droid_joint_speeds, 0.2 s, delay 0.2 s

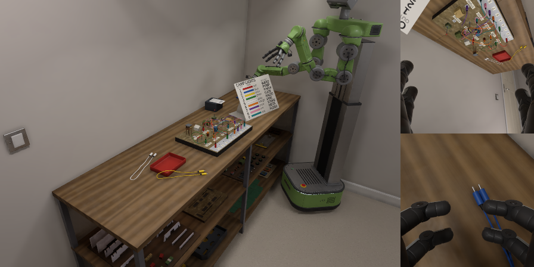R joints 41 -3 59 28 61 -77 42, 582 -439 58, 63 21 -74, 32 -95 0, 34, tips 18 -25 131, 18 25 131, -18 25 131, -18 -25 131. L joints -20 -4 86 73 38 -148 -17, 558 121 473, 70 13 -71, -18 98 0, 126, tips 18 74 147, 18 -74 147, -18 -74 146, -18 74 147. Torso joints 819. Base. Camera 1211 1965 921, -8 -88 -47, -100 9 0

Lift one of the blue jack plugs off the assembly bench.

[-0.09, 0.48, -0.50, -0.21, 0.07, 0.10, -0.33, 0.54, 0.000, 0.000, 0.000, 0.000, 0.000, 0.000, 0.000, 0.000, 0.000, 0.000, 0.000, 0.000, -0.01, -0.05, 0.04, 0.03, 0.02, -0.03, 0.02, 0.00, 0.000, 0.000, 0.000, 0.000, 0.000, 0.000, 0.000, 0.000, 0.000, 0.000, 0.000, 0.000, 0.000, 0.000, 0.000, 0.00]
